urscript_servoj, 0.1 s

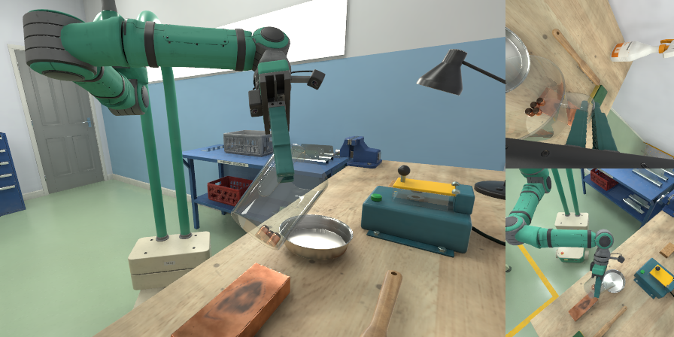R joints 1 100 -92 95 -123 94 15, 696 399 205, 69 -7 -72, 70 -18 69, 9. Camera 1049 304 302, -96 13 -24, 14 99 -3
servoj([0.0232, 1.7483, -1.6095, 1.6563, -2.1541, 1.6361, 0.2622])
rq_move(237)

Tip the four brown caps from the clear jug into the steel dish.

servoj([-0.0507, 1.7778, -1.6915, 1.6250, -2.1942, 1.7018, 0.2392])
rq_move(255)
